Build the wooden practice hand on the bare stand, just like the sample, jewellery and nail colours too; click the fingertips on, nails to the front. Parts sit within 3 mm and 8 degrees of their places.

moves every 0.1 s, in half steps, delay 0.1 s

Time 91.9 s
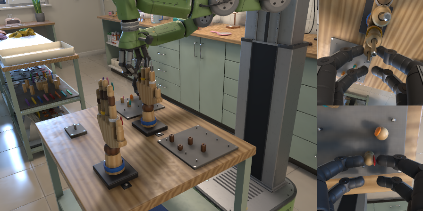C525 R479621541500600500452500588016t518485631i518516631m482517631r482484631e545540576 L477575485504600503434504425017t519516646i518483647m482489645r482511644e552519493

Rt500498499i500499499m500499499r500501499 Li500496500m500491502r500509502
Rt500500498i500497497m500498498r500502498
Rm500498498r500502498 Lm500496501r500505501
Rt500503499i500496499m500497499r500503499 L502486500
Ri500497500 L504460499m500498500
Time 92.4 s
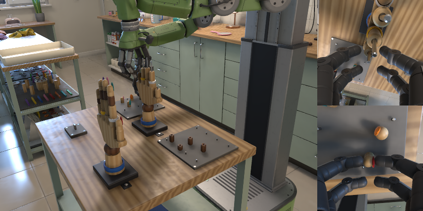C525 R479621541500600500452500588014t518484630i518513629m482513629r482488629e545540576 L478575485504600502434504425028t519522646i518478647m482480646r482520646e552519493

R504486497r500502500 L508426497
R505464495500504500500t500503499i500496499m500498500 L515398492
R510438476500514500500r500502500 L534396474t500498499i500504499m500503499r500497499
R516416447500530500500t501504499 L563416452500500500500t500496499i500507498m500507498r500494498
R525404423500542500500 L583456433t500499500i500502500m500502500r500498500
